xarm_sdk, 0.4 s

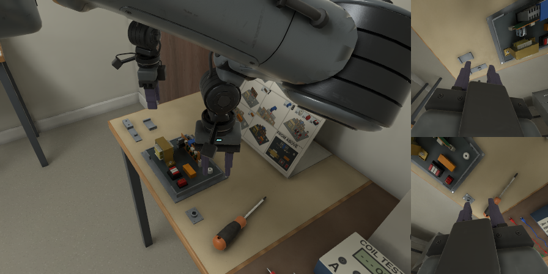R 341 -178 134, 0 1 -100, 81 -59 0, 40. L 347 171 132, 0 -1 -100, -59 -81 0, 40. Base. Camera 47 -577 630, 43 65 -63, 84 -55 0
right.set_servo_cartesian([340.6, -178.2, 133.9, -179.8, -0.4, 54.0])
right.set_gripper_position(365)
left.set_servo_cartesian([346.8, 170.5, 132.3, 179.8, -0.5, -35.9])
left.set_gripper_position(362)
base.move(0.0, 0.0, 0.0)

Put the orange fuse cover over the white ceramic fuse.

right.set_servo_cartesian([343.7, -216.2, 142.1, -179.5, 0.0, 41.3])
left.set_servo_cartesian([346.7, 170.6, 132.3, 179.8, -0.5, -35.9])
base.move(0.0, 0.1, 0.0)
